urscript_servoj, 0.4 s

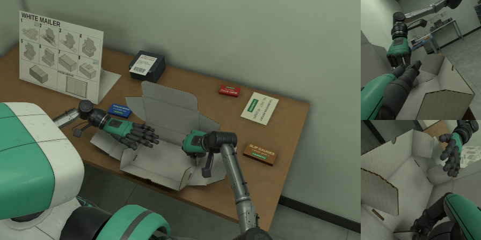R joints 43 40 -50 91 79 -60 -68, 507 -107 62, 31 2 -95, -5 100 0, 0, tips 14 40 124, 24 50 126, 5 52 124, -10 42 56, -22 42 51. L joints 29 40 -38 83 112 -67 -73, 438 103 52, -11 -48 -87, -17 87 -46, 29, tips 55 -104 74, 27 -143 97, 4 -153 102, -17 -146 96, -41 -125 82. Torso joints 345. Base. Camera -136 -429 1094, 56 33 -76, 44 -90 -6
servoj([0.7499, 0.7027, -0.8759, 1.5950, 1.3826, -1.0494, -1.1856]) # right
rq_move(255) # right
set_thumb([0.014, 0.040, 0.124]) # right
set_index([0.024, 0.050, 0.126]) # right
set_middle([0.005, 0.052, 0.124]) # right
set_ring([-0.010, 0.042, 0.056]) # right
set_little([-0.022, 0.042, 0.051]) # right
servoj([0.5044, 0.6978, -0.6598, 1.4443, 1.9551, -1.1615, -1.2753]) # left
rq_move(178) # left
set_thumb([0.055, -0.104, 0.074]) # left
set_index([0.027, -0.143, 0.097]) # left
set_middle([0.004, -0.153, 0.102]) # left
set_ring([-0.017, -0.146, 0.096]) # left
set_little([-0.041, -0.125, 0.082]) # left
set_torso([0.345])
set_base([0.000, 0.000, 0.0000])

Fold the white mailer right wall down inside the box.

servoj([0.7492, 0.6960, -0.8802, 1.5777, 1.3816, -1.0489, -1.1942]) # right
set_thumb([0.021, 0.079, 0.100]) # right
set_index([0.018, 0.029, 0.114]) # right
set_middle([0.004, 0.036, 0.115]) # right
set_ring([-0.011, 0.042, 0.056]) # right
set_little([-0.021, 0.041, 0.052]) # right
servoj([0.3131, 0.8255, -0.6129, 1.6865, 1.9740, -1.0774, -1.2504]) # left
rq_move(177) # left
set_ring([-0.017, -0.146, 0.097]) # left
set_little([-0.040, -0.124, 0.084]) # left
set_base([0.000, 0.000, -0.0001])
